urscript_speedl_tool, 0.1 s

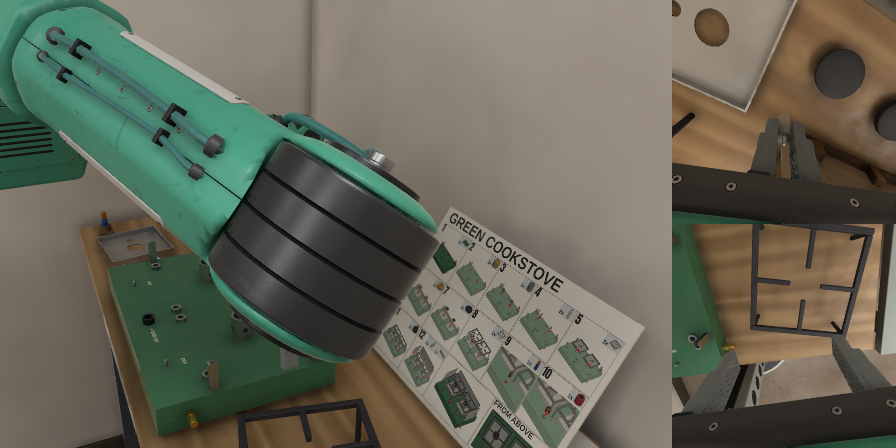R -66 465 659, 0 100 0, 48 0 -88, 90. L -56 635 1405, 0 100 0, 69 0 -72, 12. Base. Camera 717, 1 42 91, 100 -3 0

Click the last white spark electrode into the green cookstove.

speedl(in_tool([0.000, 0.000, 0.000, 0.00, 0.00, 0.00]), a=5) # right
rq_move(46) # right
speedl(in_tool([-0.002, -0.011, -0.187, 0.00, 0.00, 0.00]), a=5) # left
rq_move(255) # left
set_base([0.000, 0.000, 0.00])
